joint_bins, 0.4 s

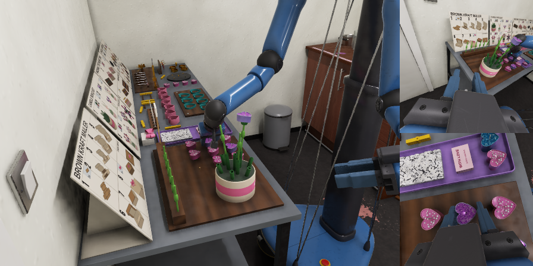R joints -21 22 57 -29 -95 120, 506 -166 38, -7 -54 -84, -99 13 0, 44. L joints 60 12 90 73 -105 -82, 451 450 257, 70 -63 -34, -67 -74 0, 30. Torso joints 832. Base. Camera 899 829 660, -30 -83 -48, -93 37 -6

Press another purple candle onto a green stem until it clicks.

128 128 128 128 128 128 86 128 128 128 128 128 128 81 128 128 128 128
